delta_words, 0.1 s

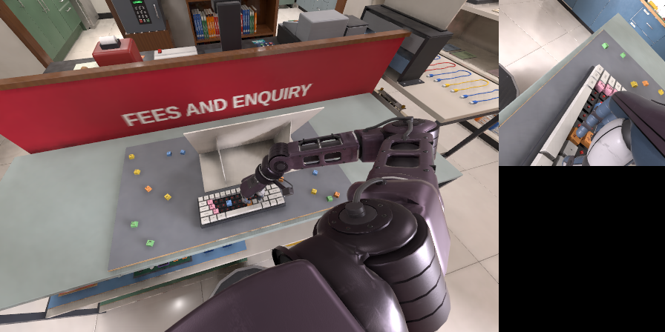R 14 563 265, 13 99 3, -96 13 -25, 14, tips 12 20 105, 13 57 105, 5 37 62, -8 34 56, -18 33 50. Base. Head -34 54. Camera 626, 0 81 58, 100 0 0

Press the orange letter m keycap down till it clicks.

R right 2 down 4 tipaway 0 open 1t500500500i500501500m500500500r500500500l500500500 B500500500
